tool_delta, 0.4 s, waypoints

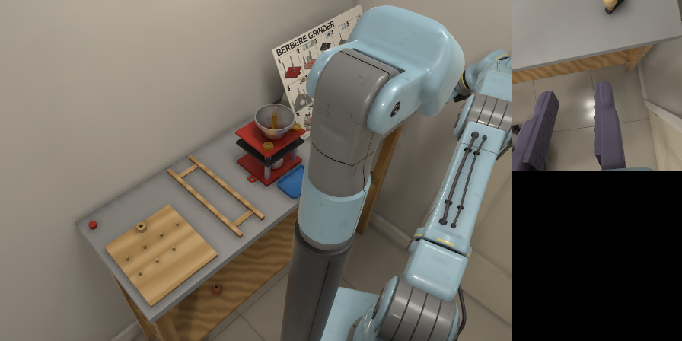R 528 741 974, -45 76 48, 73 0 68, 33. Base. Camera 1705, 0 74 67, 100 0 0

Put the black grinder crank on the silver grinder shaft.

R545536649463526533500 B500500500
